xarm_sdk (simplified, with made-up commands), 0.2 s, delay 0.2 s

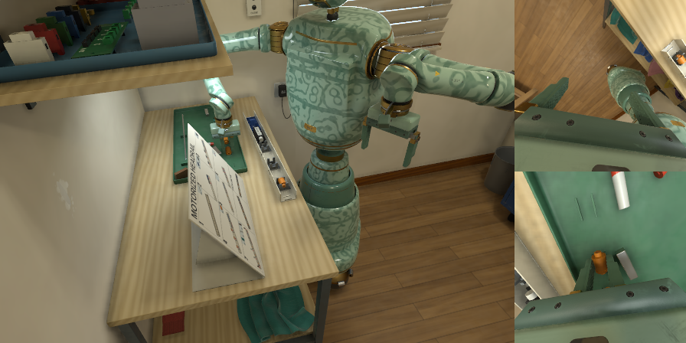R 401 -221 23, 0 0 -100, 87 -50 0, 23. L 310 385 247, 0 1 -100, 0 -100 -1, 110. Base. Camera 998 686 735, -50 -61 -61, -74 67 -6
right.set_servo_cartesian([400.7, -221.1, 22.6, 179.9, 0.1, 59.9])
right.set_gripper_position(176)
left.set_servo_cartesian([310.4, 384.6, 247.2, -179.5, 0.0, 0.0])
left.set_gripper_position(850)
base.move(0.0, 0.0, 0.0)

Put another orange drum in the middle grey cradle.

right.set_servo_cartesian([399.8, -219.5, 48.3, 179.9, 0.0, 60.0])
right.set_gripper_position(0)
left.set_servo_cartesian([310.4, 384.7, 247.1, -179.5, 0.0, 0.0])
base.move(0.1, 0.0, 0.0)
